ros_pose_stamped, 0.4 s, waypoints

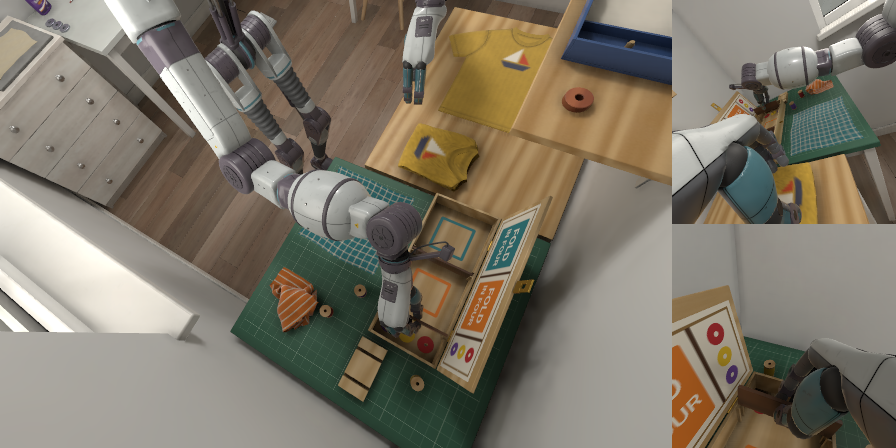R 892 -377 894, 40 6 -91, 16 -99 1, 0, tips 22 48 153, 30 68 154, 6 69 154. L 564 82 1003, 4 -8 -100, -50 86 -9, 56, tips 21 -20 153, 30 -96 155, 6 -96 154. Base. Camera 878 -437 1666, -34 16 -93, 76 62 -17
right_pose: {position: {x: 0.8921, y: -0.3772, z: 0.8939}, orientation: {x: -0.975, y: -0.079, z: -0.208, w: 0.014}}
right_gripper: {position: 0.0002}
right_thumb: {thumb_x: 0.0220, thumb_y: 0.0480, thumb_z: 0.1525}
right_index: {index_x: 0.0296, index_y: 0.0682, index_z: 0.1542}
right_middle: {middle_x: 0.0062, middle_y: 0.0690, middle_z: 0.1545}
left_pose: {position: {x: 0.5643, y: 0.0817, z: 1.0029}, orientation: {x: -0.259, y: 0.965, z: -0.042, w: 0.011}}
left_gripper: {position: 0.0558}
left_thumb: {thumb_x: 0.0212, thumb_y: -0.0197, thumb_z: 0.1531}
left_index: {index_x: 0.0298, index_y: -0.0958, index_z: 0.1546}
left_middle: {middle_x: 0.0060, middle_y: -0.0959, middle_z: 0.1541}
base: {forward: 0.0000, left: 0.0000, turn_left: 0.000}

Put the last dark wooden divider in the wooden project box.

right_pose: {position: {x: 0.8937, y: -0.3763, z: 0.8846}, orientation: {x: -0.980, y: -0.080, z: -0.184, w: 0.012}}
right_gripper: {position: 0.0000}
right_thumb: {thumb_x: 0.0239, thumb_y: 0.0710, thumb_z: 0.1435}
right_index: {index_x: 0.0291, index_y: 0.0530, index_z: 0.1476}
right_middle: {middle_x: 0.0062, middle_y: 0.0591, middle_z: 0.1495}
left_pose: {position: {x: 0.5641, y: 0.0816, z: 1.0031}, orientation: {x: -0.259, y: 0.965, z: -0.042, w: 0.011}}
left_gripper: {position: 0.0559}
left_thumb: {thumb_x: 0.0208, thumb_y: -0.0198, thumb_z: 0.1533}
left_index: {index_x: 0.0297, index_y: -0.0953, index_z: 0.1548}
left_middle: {middle_x: 0.0059, middle_y: -0.0962, middle_z: 0.1545}
base: {forward: 0.0000, left: 0.0001, turn_left: 0.000}
